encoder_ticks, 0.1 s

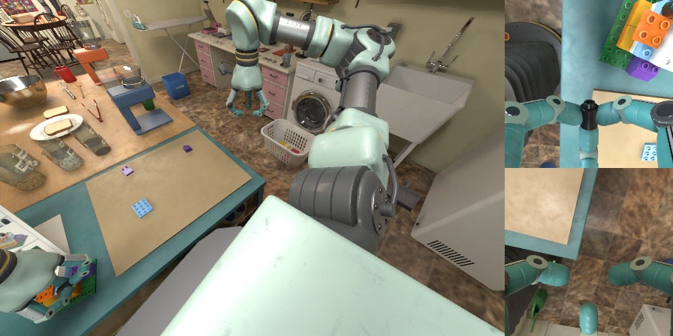R joints 141 77 -126 108 -119 125 -79, 376 -460 1119, 0 0 -100, -44 -90 0, 40, tips 0 -28 133, 24 14 133, -25 14 133. L joints 75 35 -72 121 -144 132 61, 414 137 982, 0 1 -100, 90 43 0, 7, tips 0 13 132, 11 -6 132, -8 -5 131. Torso joints 401. Base. Head -54 50. Camera 71 -64 1432, 38 -52 -77, -81 -59 0
3655,2922,620,3280,690,3475,1154,40,0,-28,133,24,14,133,-25,14,133,2904,2444,1230,3421,408,3548,2738,7,0,13,132,11,-6,132,-8,-5,131,401,0,0,2048,1435,2617

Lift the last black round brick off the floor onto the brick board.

3655,2922,620,3280,690,3476,1154,40,0,-28,133,24,14,132,-24,14,132,2923,2319,1201,3326,398,3533,2831,4,0,11,131,9,-4,131,-8,-4,131,401,0,0,2048,1435,2617
